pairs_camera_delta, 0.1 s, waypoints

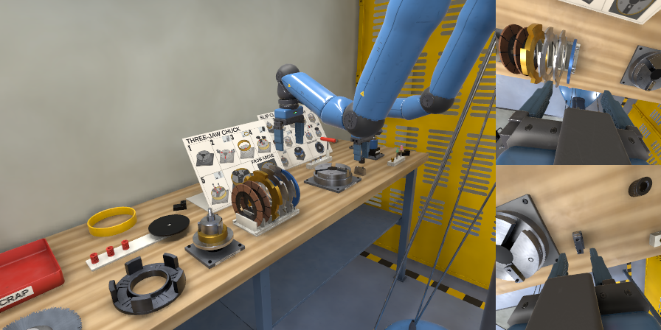R 505 -38 1378, 7 94 32, 83 -24 51, 44. L 144 -74 1055, 7 94 32, 73 -27 63, 94. Base. Camera 533, -7 -94 -33

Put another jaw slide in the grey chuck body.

R: position x=+1 y=+9 z=+3 | L: position x=+0 y=+0 z=+0
